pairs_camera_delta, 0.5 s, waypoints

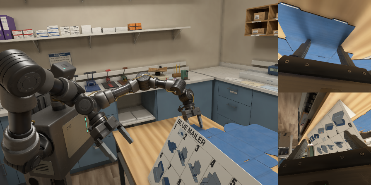R -63 208 703, 65 75 -8, 45 -29 84, 110. L 350 219 1174, 25 96 -13, 90 -19 38, 80. Base. Camera 594, -8 -95 -29

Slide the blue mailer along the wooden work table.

R: position x=+1 y=+0 z=+0 rotation rx=+0.0 ry=+0.0 rz=+0.1 | L: position x=-3 y=-6 z=+43 rotation rx=+2.0 ry=+2.5 rz=+1.5
